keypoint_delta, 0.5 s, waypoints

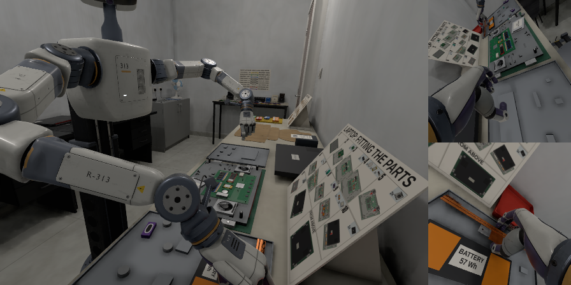R 63 373 274, 7 100 -2, 94 -7 -33, 40, tips 15 19 124, 24 75 125, 7 74 125, -10 40 66, -22 39 59. L 150 289 997, 0 100 0, 7 0 100, 34, tips 15 -13 109, 15 -80 110, 6 -44 75, -10 -40 66, -21 -39 60. Base. Camera 380, 1 30 95, 100 -3 0

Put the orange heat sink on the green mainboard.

R500502500508499497492501503t500502500i500494500m500495500r500500500l500500500 L500500500499500496500500505t500499499i500500499m500500500r500500500l500500501 B500500500
